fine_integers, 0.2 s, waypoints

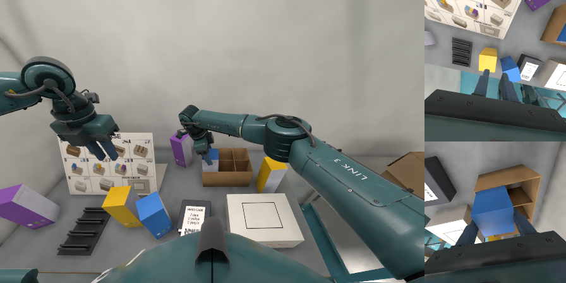R 530 11 191, 1 -31 -95, 100 1 0, 69. L 382 294 353, 0 0 -100, 0 -100 0, 26. Base. Head 0 42. Camera 113 0 647, 74 0 -67, 0 -100 0
53021,1116,19053,20378,20636,-3152,6873,38161,29366,35311,-31370,-15,-10,2574,0,0,0,-1,7313

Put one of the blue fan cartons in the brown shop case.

53035,1148,19069,20377,20649,-3132,8173,38142,29373,35297,-31374,-28,-32,2574,-16,19,4,23,7313
